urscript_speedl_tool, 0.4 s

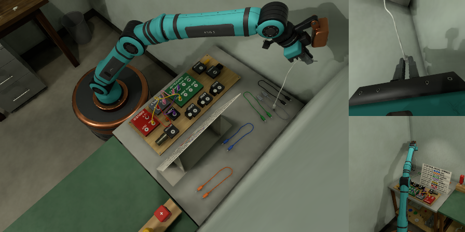R 436 646 517, 74 64 -18, 23 0 97, 11. Camera 1019, -6 90 43, 100 7 0

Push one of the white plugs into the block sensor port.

speedl(in_tool([-0.014, -0.011, 0.005, 0.05, 0.00, 0.05]), a=5)
rq_move(255)
